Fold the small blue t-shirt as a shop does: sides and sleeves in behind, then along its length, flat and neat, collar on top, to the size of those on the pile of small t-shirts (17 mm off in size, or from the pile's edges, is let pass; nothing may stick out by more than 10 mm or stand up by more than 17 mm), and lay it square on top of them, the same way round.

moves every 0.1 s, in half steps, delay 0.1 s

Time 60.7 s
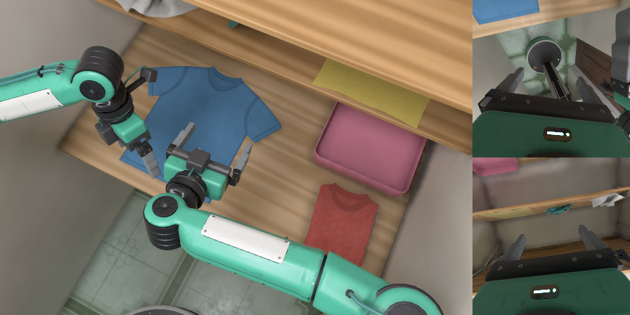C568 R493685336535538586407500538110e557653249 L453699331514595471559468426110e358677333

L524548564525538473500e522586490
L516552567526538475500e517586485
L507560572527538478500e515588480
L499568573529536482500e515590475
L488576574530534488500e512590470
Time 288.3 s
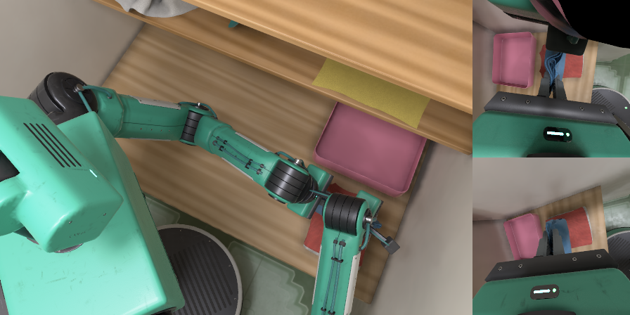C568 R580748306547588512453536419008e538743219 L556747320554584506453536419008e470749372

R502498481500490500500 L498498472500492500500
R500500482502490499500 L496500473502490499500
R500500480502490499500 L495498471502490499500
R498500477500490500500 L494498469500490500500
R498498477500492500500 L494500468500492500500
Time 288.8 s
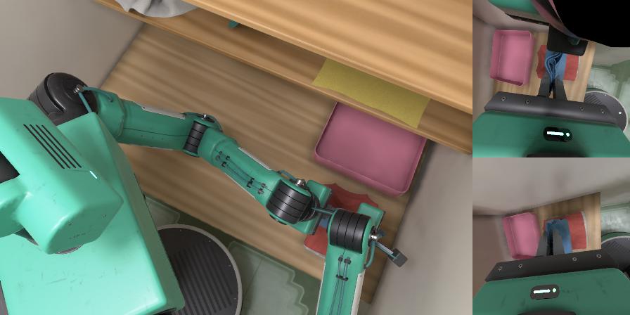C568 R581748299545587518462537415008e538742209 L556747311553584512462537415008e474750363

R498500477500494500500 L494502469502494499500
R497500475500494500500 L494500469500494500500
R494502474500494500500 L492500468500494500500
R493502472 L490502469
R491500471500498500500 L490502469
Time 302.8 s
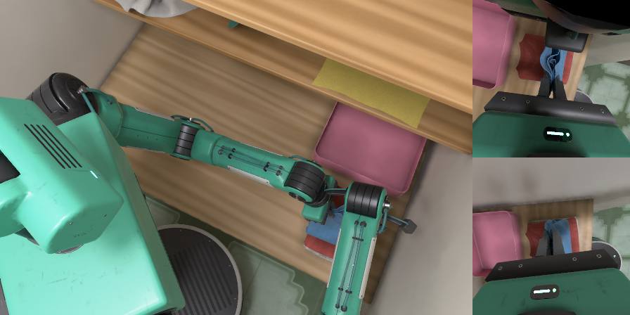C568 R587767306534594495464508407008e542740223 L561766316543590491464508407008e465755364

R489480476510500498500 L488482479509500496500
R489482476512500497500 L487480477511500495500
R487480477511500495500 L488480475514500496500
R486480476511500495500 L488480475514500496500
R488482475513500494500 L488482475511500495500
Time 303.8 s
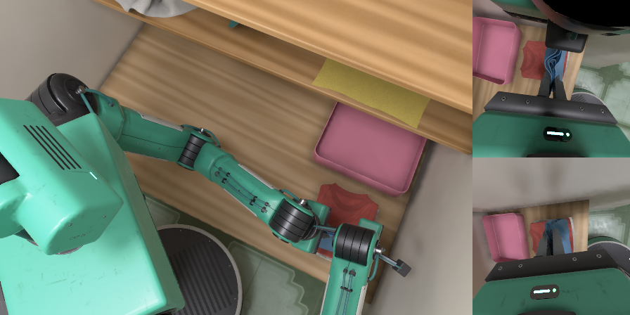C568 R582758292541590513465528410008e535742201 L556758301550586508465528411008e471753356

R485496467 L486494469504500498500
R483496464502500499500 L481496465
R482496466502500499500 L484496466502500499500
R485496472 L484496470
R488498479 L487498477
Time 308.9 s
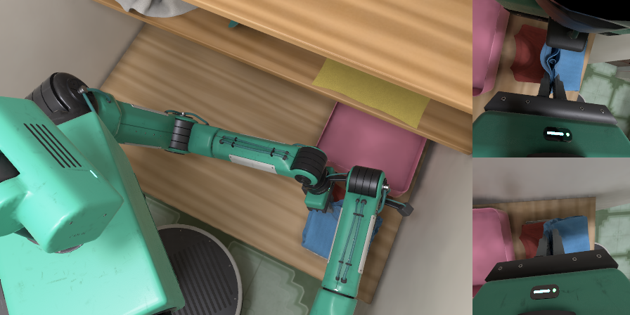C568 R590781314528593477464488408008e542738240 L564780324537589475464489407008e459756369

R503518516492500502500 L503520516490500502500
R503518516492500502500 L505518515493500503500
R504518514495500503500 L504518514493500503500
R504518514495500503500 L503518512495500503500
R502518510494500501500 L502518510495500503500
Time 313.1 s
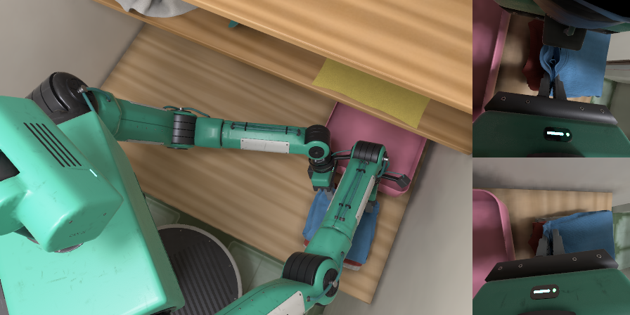C568 R595801327520589458466466412008e538729272 L570800337530584456466466412008e460755371

R500504500500500500500
hold
hold
hold
hold
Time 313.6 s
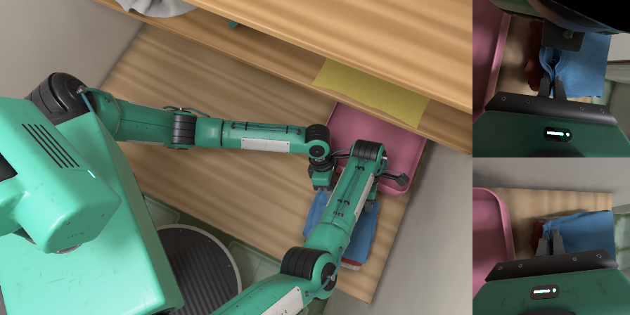C568 R595801328521588457466465413009e538728274 L570800338531584455466466413008e460755371

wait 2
R500500500 L499502503501498502500
R501498502504500500510 L499500503502498504510
R501498502504500500508 L499500503504500503508
L500496500
R496496497
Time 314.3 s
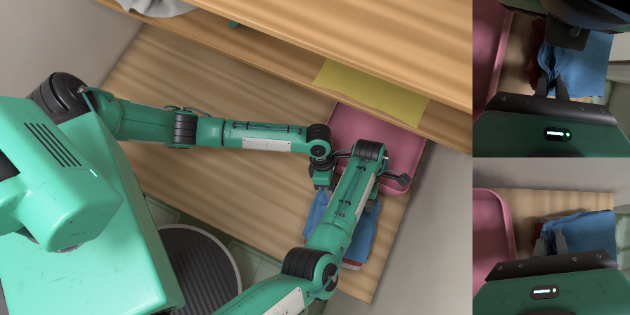C568 R596801329520589458467466412017e538728274 L570800338529585456467466412016e461755371

R496494497500500500497
R496496497
R497498499502500499510 L497498499500500500508
hold
R500496500 L500496500
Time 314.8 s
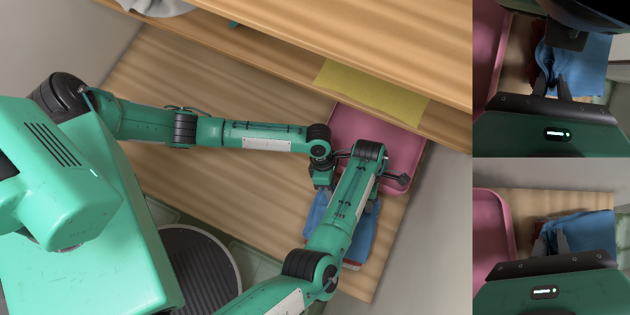C568 R596801329520589459466467412024e538728273 L570800338529585456467466412024e461755371

R502494504 L503494505
R502492510 L503492512
R503490516 L504492518
R505488520 L505490520
R507486519502500499500 L508488521502500499500
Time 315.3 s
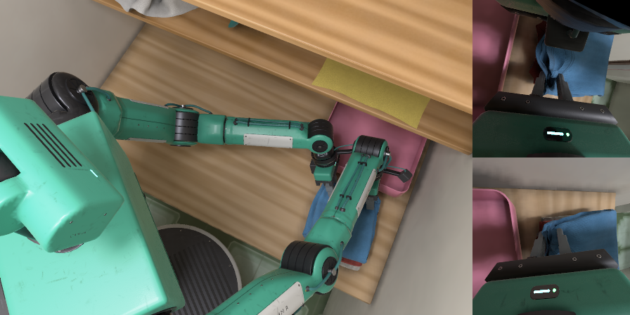C568 R597800332520589459466467412024e537724279 L571798342529585456467466412024e462754373

R506486517504500498500 L507488519504500498500
R505480515505500497500 L505484515505500497500
R502478510509500496500 L503478512509500496500
R500474500514500496500 L502474504513500494500
R497472493515500495500 L497472495517500494500
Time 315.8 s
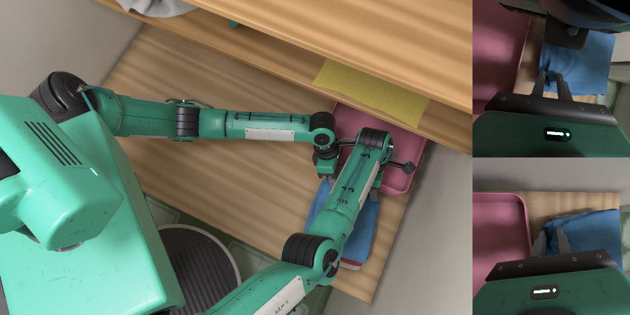C568 R599795336523591465466474410024e539724277 L573794346532587462466473410024e462752375

R493468486519500493500 L493470486519500493500
R490468478521500492500 L493466481520500491500
R489468472521500492500 L490466474520500491500
R486468471521500492500 L489468472521500492500
R491480480 L491480482
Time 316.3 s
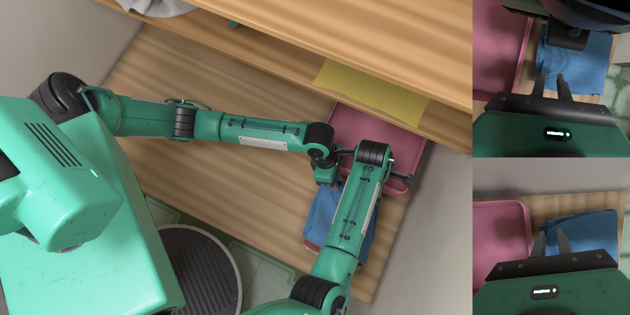C568 R597786331529594483465494407024e542734255 L571785341538590479465493407024e461753375

R497494493504502498500 L497492493504500498500
hold
hold
hold
hold
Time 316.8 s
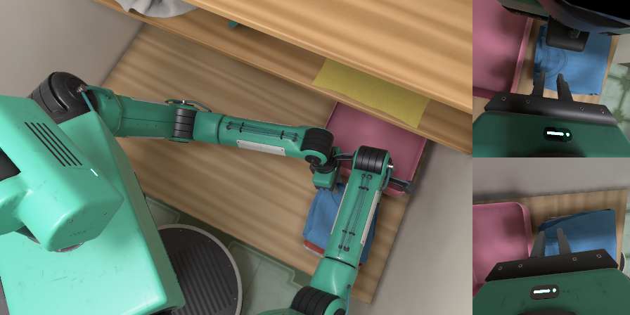C568 R597786330530594484464496407024e542735253 L571785340539590480465495407024e461753375

R497496495
hold
hold
R497498499
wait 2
R504502498499498498496 L493502503504502505496
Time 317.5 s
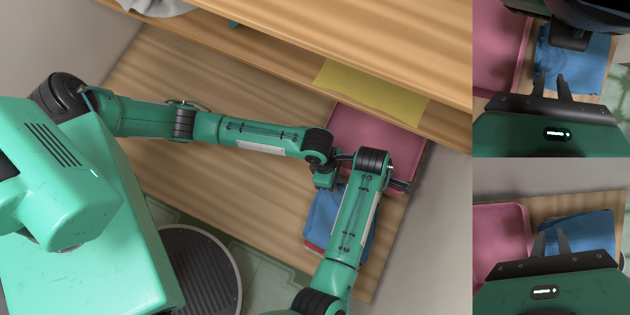C568 R597786330530594484464496407024e542735253 L571785340539590480465495407024e461753375

R510508498499498498493 L487506506507502510493
R512512497501500497500 L486510507508502512500
R513512499503500496496 L483512506509500514496
R510514498503500496500 L483514506509500514500
R510514498503500496497 L486514507508500512496
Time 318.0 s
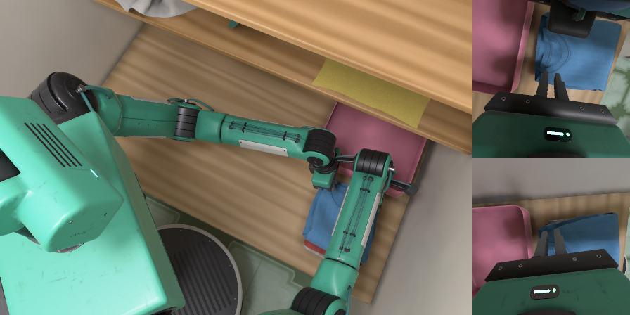C568 R600789330532594485464497407013e542735253 L568788342530594486464497407013e463752376

R508516498 L487516506507500510500
R505518497502500499500 L489518505507500510500
R504518498 L489520505506502508500
R504518498502500499490 L491520504505502506492
R502516499 L491518504505500506500
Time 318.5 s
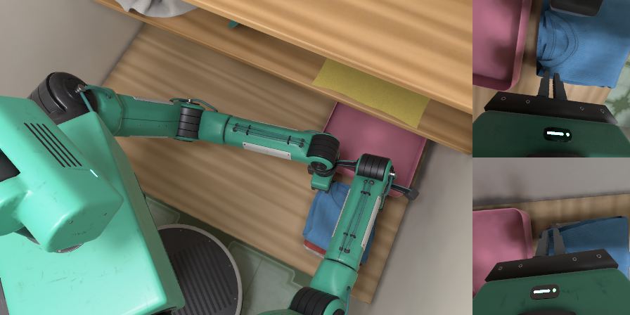C568 R602794329533593486464499407000e541736253 L565793344521597491463500407000e465751375

R499514498502500499500 L492516502
R500506500 L496510500501500502500
hold
hold
hold
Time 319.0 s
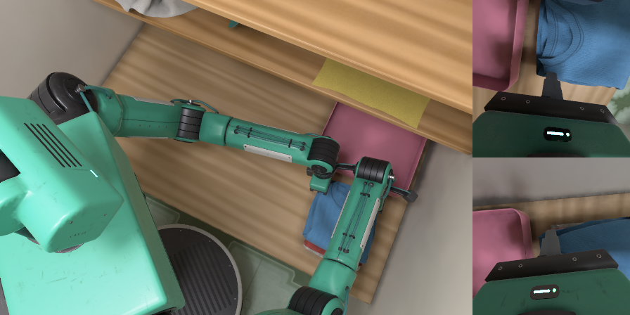C568 R603797329533593487464500407000e541736254 L564796344518598493464500407000e465751375

hold
hold
hold
R498498501
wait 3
R497506499 L497504499
R497512499 L496512500501498502500
R495518498 L496518500
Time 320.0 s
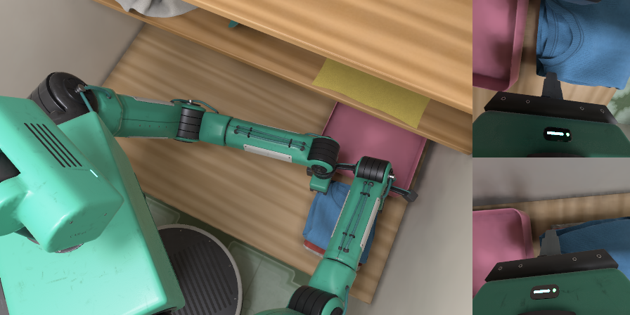C568 R602798329533593487464500407000e541736254 L564797344518598493464500407000e465751374

R496518500 L497520499
R495518498 L497518499
R496514500 L497514499
R497508499 L497508499
hold
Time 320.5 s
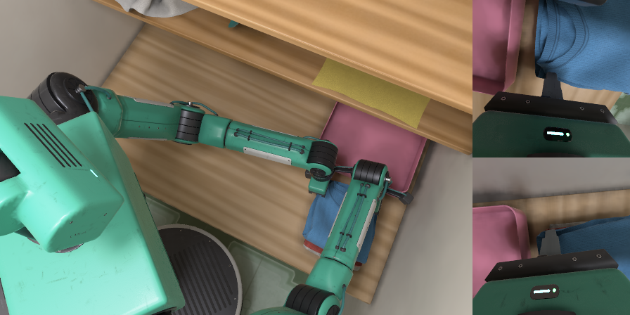C568 R602803330533593487464500407000e539737255 L564802344517598494464500407000e464752374

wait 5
R499500498
L499500498
hold
L497500499
hold
R497500499
L500502500
R499500498
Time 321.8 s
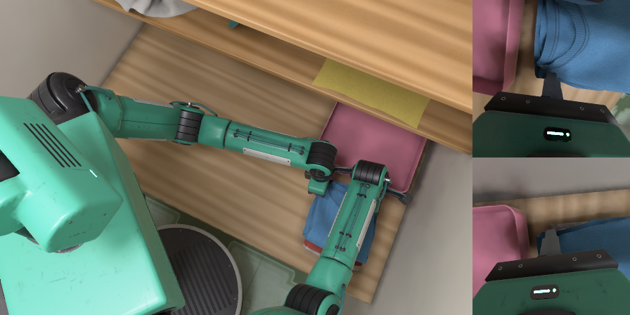C568 R602803330533593487464500407000e539737255 L563802344517598494464500407000e464752374

R498500496 L498498496
R497500495 L496500495
R497500493 L497502493
R496500491 L496500491
R495500489 L496500491
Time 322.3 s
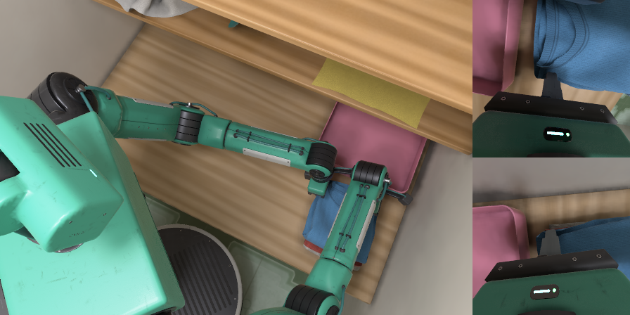C568 R602803329533593487464500407000e539738254 L563803344517598494464500407000e464752373

R496500491 L496500491
R497500493 L497500493
hold
hold
hold
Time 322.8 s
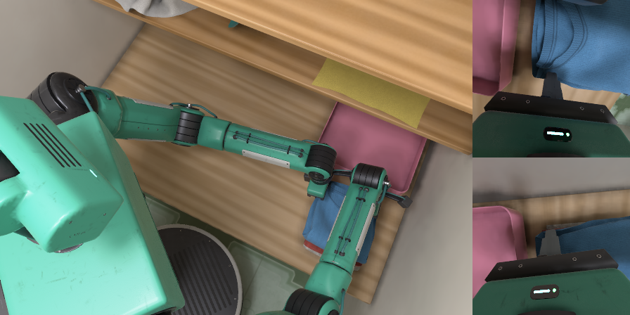C568 R601803328533593487464500407000e539738252 L563803343517598494464500407000e464752373

R497492499 L496492497499500498500
R497486499 L496484497
R497480499502500499500 L498482501499502498500
R498478501504500498500 L501480502501502497500
R497480504 L500480504502500495500
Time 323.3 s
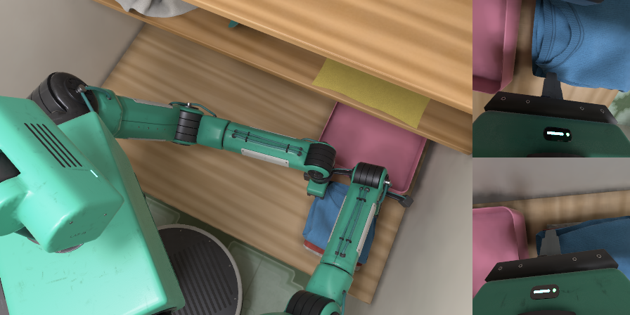C568 R601800327534593488464501407000e540738251 L563799342519598493464501407000e464752374

R496482506504500498500 L501482506502500495500
R499484512506500499500 L504486509504500494500
R501486515506500499500 L509486514506500493500
R503486521508500498500 L510488517505500491500
R504490522508500498500 L511490519505500491500
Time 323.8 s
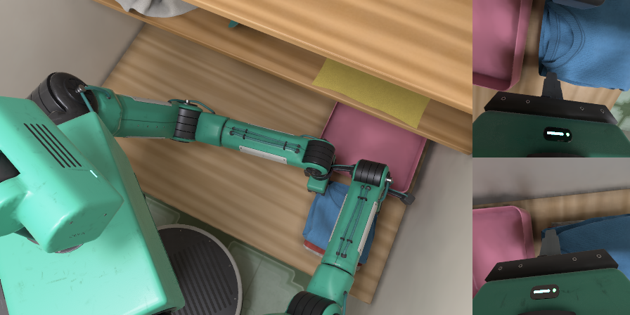C568 R602796331535594493464506407000e540738251 L565796346525597497464506407000e463752376

R503494521506500499500 L509496520504500494500
R502498519506500499500 L509498518505500496500
R501500517504500500500 L510500517
R502500519504498500500 L509500515503500496500
R502500519504498500500 L509502515503500496500
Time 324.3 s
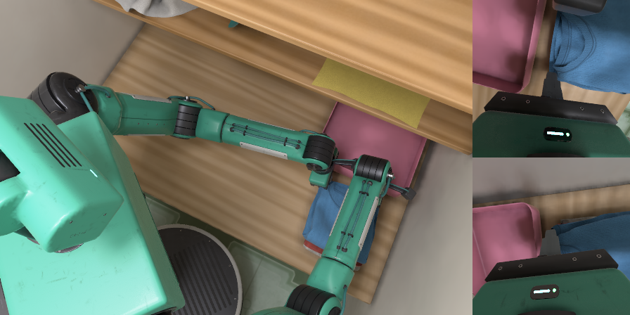C568 R603796337535594498464511407000e540737255 L568796351529596500464511407000e463751378

R501502515504500498500 L507506514504500498500
R501502515504500498500 L508506512504500498500
R501504513 L507504510
R502502508503500501500 L503502507
L499500503
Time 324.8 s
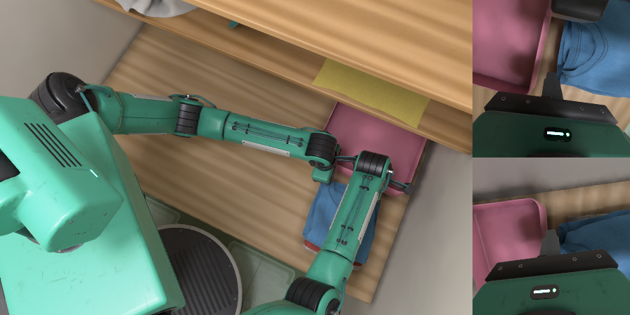C568 R604798341535594501465514407000e539736259 L570797354530595502464513407000e464750378

hold
hold
hold
hold
R498502496499500498500 L497502499
R498508496 L496506500502500499500
